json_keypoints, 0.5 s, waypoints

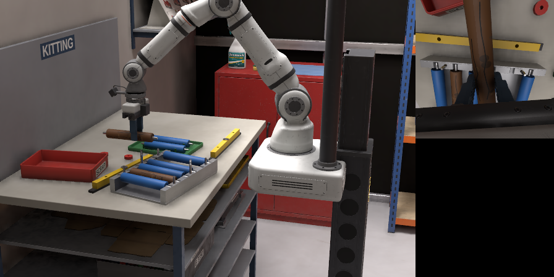R 569 131 147, 0 1 -100, -7 -100 -1, 31. Base. Camera -233 2004 780, 27 -91 -30, -96 -28 0
{"arm": {"points": [568.8, 129.8, 267.3, 570.4, 156.1, 147.6, 567.0, 105.5, 147.1]}, "base": [0.0, 0.0, 0.000]}

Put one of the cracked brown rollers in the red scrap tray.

{"arm": {"points": [755.1, 172.8, 258.3, 754.0, 196.5, 139.1, 758.1, 159.1, 137.6]}, "base": [0.1, 0.0, 0.000]}
